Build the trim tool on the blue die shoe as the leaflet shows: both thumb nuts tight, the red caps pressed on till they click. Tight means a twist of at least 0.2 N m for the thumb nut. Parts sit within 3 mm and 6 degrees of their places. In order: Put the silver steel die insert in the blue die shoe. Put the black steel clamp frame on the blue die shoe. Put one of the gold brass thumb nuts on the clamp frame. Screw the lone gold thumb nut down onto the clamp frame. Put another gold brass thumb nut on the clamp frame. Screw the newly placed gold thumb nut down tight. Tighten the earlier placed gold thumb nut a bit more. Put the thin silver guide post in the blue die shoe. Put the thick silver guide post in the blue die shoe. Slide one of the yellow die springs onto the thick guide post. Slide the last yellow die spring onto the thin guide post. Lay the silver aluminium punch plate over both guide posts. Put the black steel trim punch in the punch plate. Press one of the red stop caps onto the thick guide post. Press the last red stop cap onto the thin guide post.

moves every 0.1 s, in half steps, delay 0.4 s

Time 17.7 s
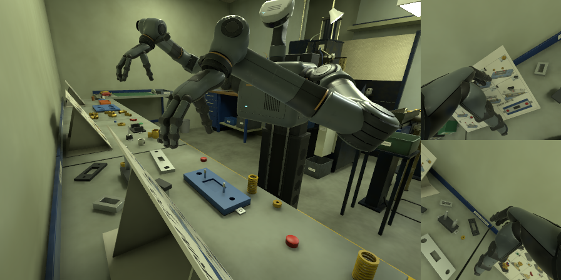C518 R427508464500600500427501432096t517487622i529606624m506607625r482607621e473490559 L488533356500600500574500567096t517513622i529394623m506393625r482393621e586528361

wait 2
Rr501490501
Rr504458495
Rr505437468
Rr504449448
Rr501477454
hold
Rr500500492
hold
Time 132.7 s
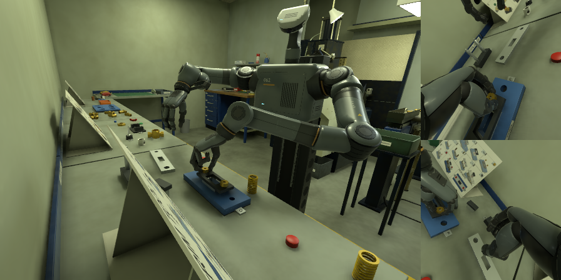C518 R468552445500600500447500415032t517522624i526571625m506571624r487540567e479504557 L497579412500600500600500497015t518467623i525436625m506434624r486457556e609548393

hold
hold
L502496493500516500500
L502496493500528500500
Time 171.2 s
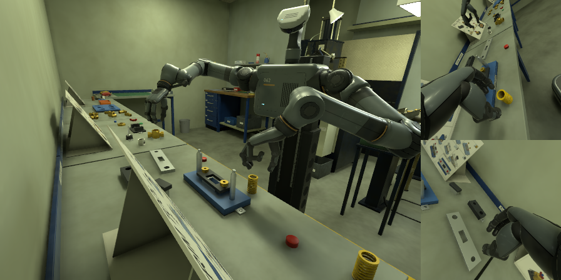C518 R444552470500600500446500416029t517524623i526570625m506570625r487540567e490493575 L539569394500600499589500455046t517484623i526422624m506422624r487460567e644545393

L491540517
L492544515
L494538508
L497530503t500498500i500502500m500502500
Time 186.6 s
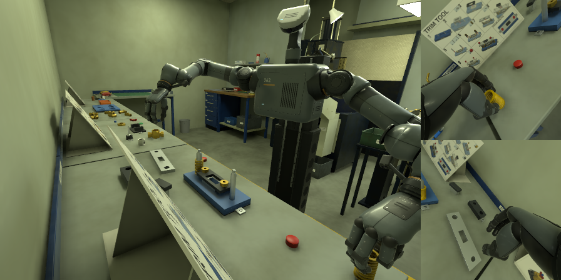C518 R444552470500600500446500416029t517524623i526570625m506570625r487540567e490493575 L574582324500600500595500532024t517474623i525434625m506434624r487460558e655543397

L431460567500482500500
L428462570500482500500
L430464569500482500500
L430462569500482500500
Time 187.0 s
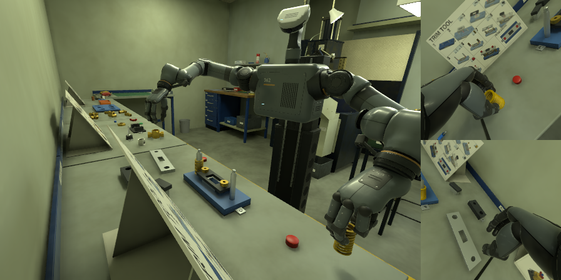C518 R444552471500600500446500416029t517524623i526570625m506570625r487540567e490493575 L565573333500600500592500539024t517474623i525434625m506435624r487459558e656542396

L431462570501482501500
L433462569501482501500
L430462569500482500500
L429464567500482500500
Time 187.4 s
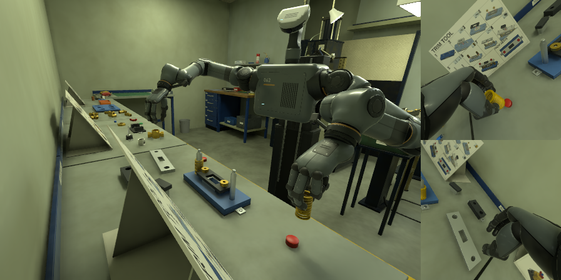C518 R444552471500600500446500416029t517524623i526570625m506570625r487540567e490493575 L550564348500600500586500552024t517474623i525434625m506435624r487458557e651543395

L429470567500482500500
L433478566500482500500
L439484560500484500500
L450492547500488500500
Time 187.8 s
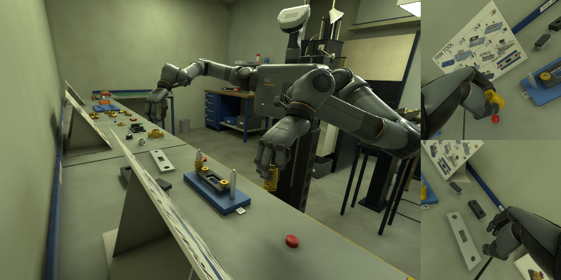C518 R444552471500600500446500416029t517524623i526570625m506570625r487540567e490493575 L535556363500600500578500563024t517474623i525434625m506435624r487458557e639544391

L465500533500492500500
L481504518
L494506508
hold
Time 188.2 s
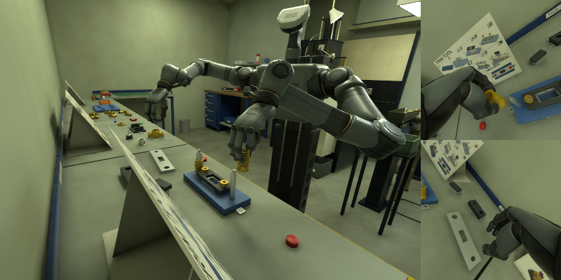C518 R444552471500600500446500416029t517524623i526570625m506570625r487540567e490493575 L520552377500600500569500572024t517474623i525434625m506435624r487458557e621545389

L500502500
L500500500500498500500
hold
hold
